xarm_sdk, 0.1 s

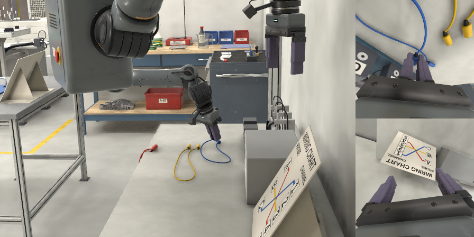R 389 -367 453, 0 0 -100, 0 100 0, 94. L 544 340 61, 36 9 -93, -25 97 0, 13. Base. Camera -266 -1352 643, 35 90 -26, 93 -37 -3
right.set_servo_cartesian([389.0, -366.6, 453.2, 180.0, 0.0, 180.0])
right.set_gripper_position(850)
left.set_servo_cartesian([544.0, 340.1, 61.0, 179.8, 21.8, -165.7])
left.set_gripper_position(120)
base.move(0.0, 0.0, 0.0)

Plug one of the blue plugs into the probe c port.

right.set_servo_cartesian([388.7, -366.8, 452.9, 180.0, 0.0, 180.0])
left.set_servo_cartesian([542.5, 327.1, 62.0, 179.8, 21.8, -173.2])
left.set_gripper_position(0)
